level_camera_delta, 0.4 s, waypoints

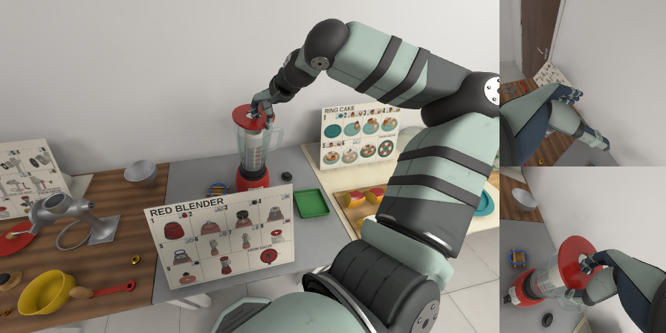R 37 319 458, 0 100 1, -56 -1 83, 39, tips 12 14 104, 20 65 105, 6 65 105, -8 36 47. L -440 15 181, 41 33 85, 90 -32 -31, 81, tips 13 10 103, 18 -89 104, 3 -89 105, -11 -90 102. Base. Head -28 49. Camera 708, 0 75 66, 100 0 0

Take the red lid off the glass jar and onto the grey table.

R626498556501504500485t502521495i500490498m499489497r500500500 L501500500500500500500 B500500500 E500500
